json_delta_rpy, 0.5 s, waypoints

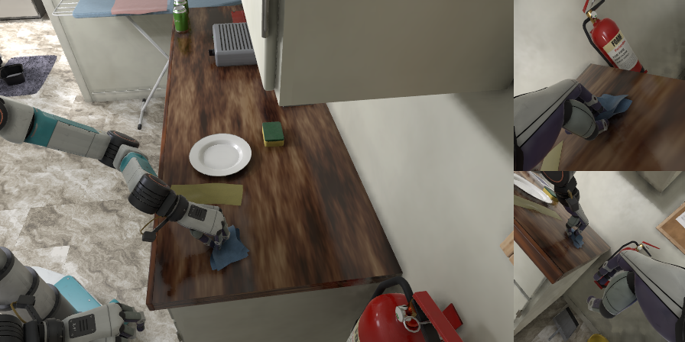R 541 121 68, 15 27 -95, 45 84 31, 32, tips 15 24 122, 23 71 123, 6 71 123, -9 32 78, -18 32 70. L 527 396 19, 18 14 -97, -85 -48 -22, 1, tips 15 -36 122, 24 -51 120, 6 -53 123, -8 -31 77, -18 -32 69. Camera 897 81 785, -42 55 -72, 79 61 0

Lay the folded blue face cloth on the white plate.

{"right": {"position": {"x": -0.7, "y": -0.4, "z": 0.5}, "rotation": {"roll": -0.2, "pitch": 0.2, "yaw": 0.0}, "grip": 0.36, "thumb": {"thumb_x": -0.1, "thumb_y": 0.3, "thumb_z": 0.0}, "index": {"index_x": 0.2, "index_y": 0.9, "index_z": -0.4}, "middle": {"middle_x": 0.0, "middle_y": -0.1, "middle_z": 0.5}, "ring": {"ring_x": -0.1, "ring_y": -0.1, "ring_z": -0.6}, "little": {"little_x": 0.6, "little_y": 0.5, "little_z": 0.6}}, "left": {"position": {"x": -0.5, "y": -0.7, "z": 3.8}, "rotation": {"roll": 1.4, "pitch": -2.5, "yaw": -0.1}, "grip": 0.00, "thumb": {"thumb_x": 4.4, "thumb_y": -31.5, "thumb_z": -16.5}, "index": {"index_x": -3.5, "index_y": 12.9, "index_z": -6.0}, "middle": {"middle_x": -1.0, "middle_y": 15.9, "middle_z": -8.4}, "ring": {"ring_x": 0.2, "ring_y": 1.9, "ring_z": -7.4}, "little": {"little_x": 1.8, "little_y": 1.5, "little_z": -8.3}}}
